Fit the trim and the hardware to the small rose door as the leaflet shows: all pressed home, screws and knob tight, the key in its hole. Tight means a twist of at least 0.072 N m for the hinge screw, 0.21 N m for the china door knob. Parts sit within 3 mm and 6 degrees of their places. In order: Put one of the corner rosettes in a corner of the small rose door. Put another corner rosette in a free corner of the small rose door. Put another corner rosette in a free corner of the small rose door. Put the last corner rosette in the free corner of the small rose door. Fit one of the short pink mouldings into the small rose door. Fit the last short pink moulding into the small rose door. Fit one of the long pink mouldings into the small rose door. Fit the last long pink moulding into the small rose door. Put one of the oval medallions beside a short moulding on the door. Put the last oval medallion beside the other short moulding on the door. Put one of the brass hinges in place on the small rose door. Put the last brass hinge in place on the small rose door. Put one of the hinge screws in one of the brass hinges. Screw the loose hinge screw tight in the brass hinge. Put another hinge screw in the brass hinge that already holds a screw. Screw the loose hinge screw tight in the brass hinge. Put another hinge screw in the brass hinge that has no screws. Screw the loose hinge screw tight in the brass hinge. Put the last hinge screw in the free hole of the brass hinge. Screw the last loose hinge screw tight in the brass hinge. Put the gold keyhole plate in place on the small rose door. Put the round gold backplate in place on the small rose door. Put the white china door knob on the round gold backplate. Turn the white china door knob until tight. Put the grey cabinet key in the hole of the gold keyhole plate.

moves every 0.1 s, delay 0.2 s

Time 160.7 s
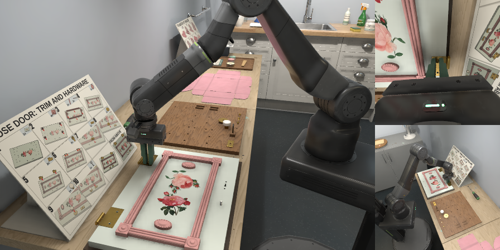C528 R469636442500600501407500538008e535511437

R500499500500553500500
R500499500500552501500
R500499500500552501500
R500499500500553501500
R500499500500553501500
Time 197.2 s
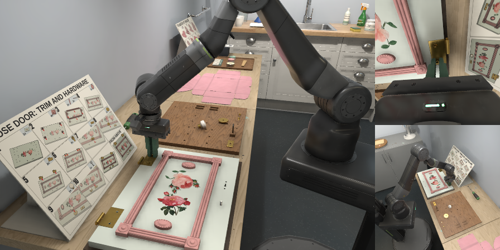C528 R472635452500600501412500547008e536510443

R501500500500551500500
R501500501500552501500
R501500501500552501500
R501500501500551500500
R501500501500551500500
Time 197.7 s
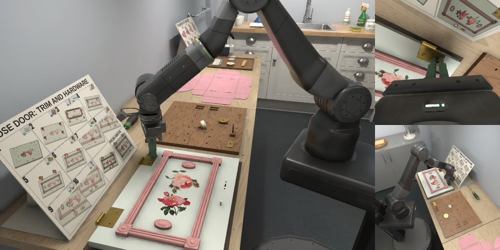C528 R472635452500600501490499599008e536510443

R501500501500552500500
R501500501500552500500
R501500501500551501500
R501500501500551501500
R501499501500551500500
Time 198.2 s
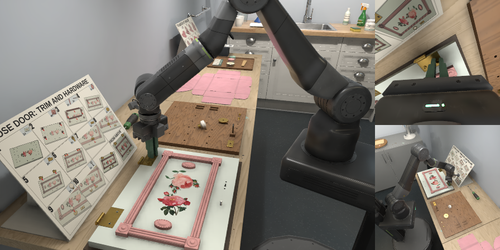C528 R472635452500600500577500564008e536510443

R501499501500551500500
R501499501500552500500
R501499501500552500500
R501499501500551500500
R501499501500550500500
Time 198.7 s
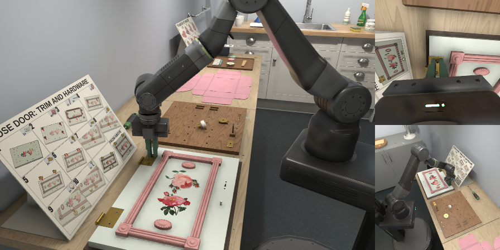C528 R472635452500600499596499471008e536510443

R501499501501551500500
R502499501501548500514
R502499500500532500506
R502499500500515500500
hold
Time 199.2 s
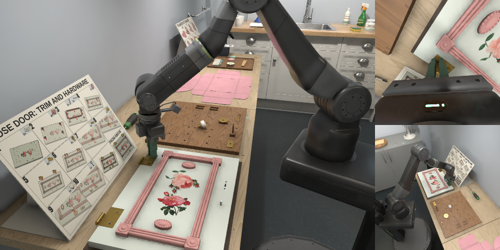C528 R472635452500600499541499409008e536510443

R501499500
hold
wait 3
R501499500500478500500
R501499500500455500500
R501499500500448500500
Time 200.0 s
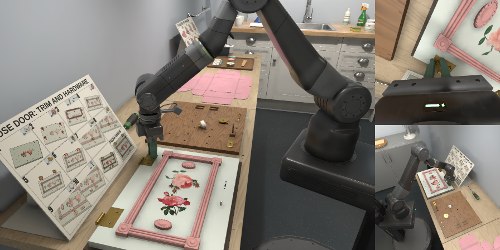C528 R472635452500600500542500409014e536510443

R501499501500447500500
R501499501500447500500
R502499500499448500500
R502499500499448500500
R501499500500447500500
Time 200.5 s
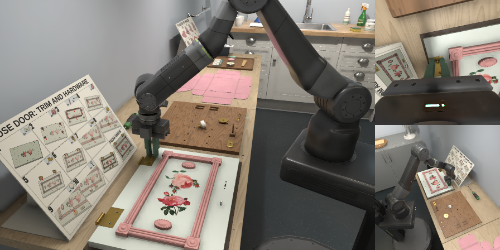C528 R472635452501600500599499486014e536510443

R501499500500447500500
R501499500500447500500
R501499501500447500500
R501499500500447500500
R501499500500448500500
